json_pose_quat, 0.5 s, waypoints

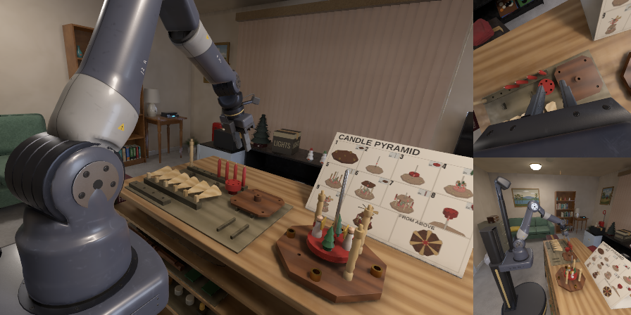R 602 78 1083, 42 -7 -91, -14 -99 1, 31. Base. Camera -52 -377 1287, 77 57 -30, 61 -79 7
{"arm": {"position": [0.602, 0.078, 1.083], "rotation": [0.019, 0.974, -0.068, 0.215], "gripper": 0.031}, "base": [0.000, 0.000, 0.000]}

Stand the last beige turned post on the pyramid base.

{"arm": {"position": [0.639, 0.274, 1.088], "rotation": [-0.016, 0.968, 0.061, 0.244]}}
